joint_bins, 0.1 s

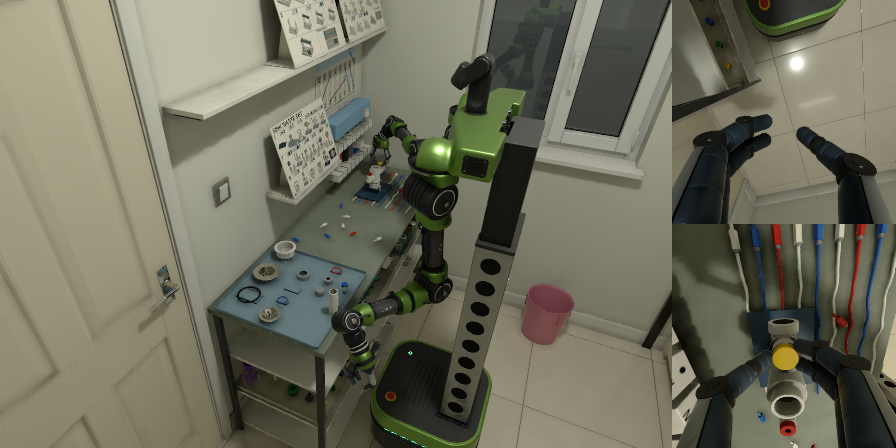R joints 49 54 41 30 -71 128, 586 -722 925, -3 2 -100, -100 0 3, 21, tips 0 -20 146, 12 19 146, -12 18 147. L joints 58 -17 114 -40 -103 -86, 160 477 765, 0 0 -100, -94 35 0, 26, tips 0 22 146, 12 -21 146, -12 -21 146. Torso joints 607. Base. Camera -169 1314 1980, 37 -74 -56, -89 -45 0

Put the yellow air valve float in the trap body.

128 128 128 128 128 128 47 128 127 128 128 130 127 128 130 128 128 128 128 128 128 128 53 128 128 128 128 128 128 128 128 128 128 128 128 128
